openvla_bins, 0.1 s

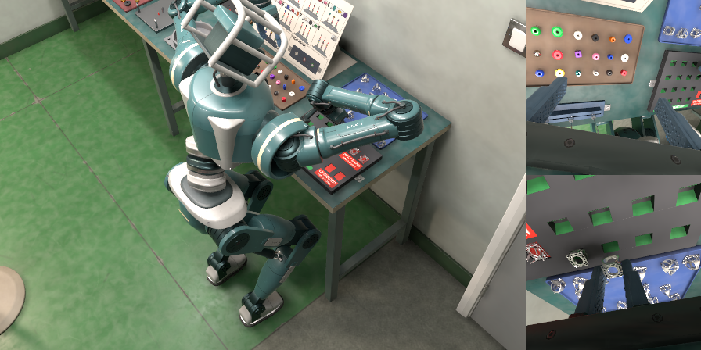R 248 -172 1748, 40 34 85, -61 -59 53, 22. L 30 -465 1830, 26 79 56, 47 40 -78, 110. Base. Camera 1343, -7 -62 -78

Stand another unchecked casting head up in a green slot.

129 132 133 128 128 128 40 128 128 128 128 128 128 255 128 128 128
